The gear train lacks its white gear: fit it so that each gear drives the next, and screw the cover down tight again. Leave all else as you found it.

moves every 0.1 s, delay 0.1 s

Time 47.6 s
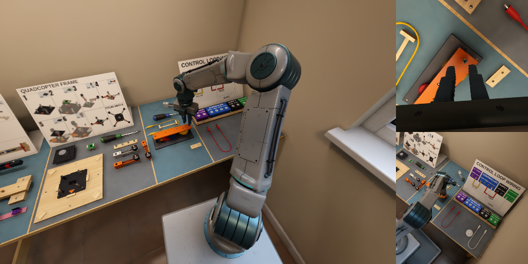C548 R486641389500600500588500452019e543542334

R484500493500556501500
R484501493500556501500e477493493
R484501493499556501500
R485501494499556501500
R484501494500556500500
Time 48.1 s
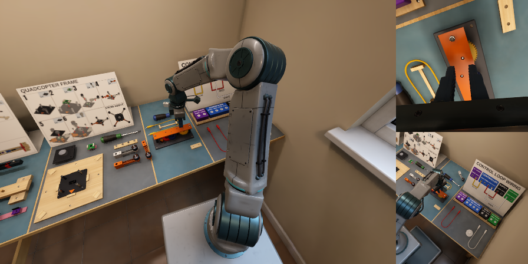C548 R478641385500600500507500400019e530537330

R484501493500556500500
R484501493500556501500
R485501493500557501500
R484501493500557501500
R484501493500556501500
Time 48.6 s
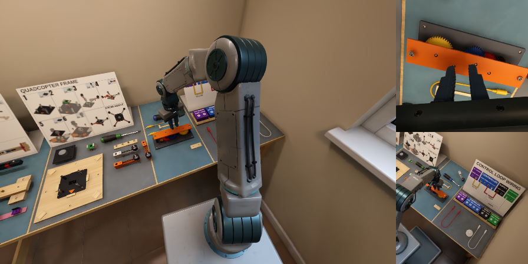C548 R470641382500600500420500440019e518535326

R484501494500556501500e484499495
R485501493499556501500
R485501494499556501500
R484501493500556500500
R484501493500556500500
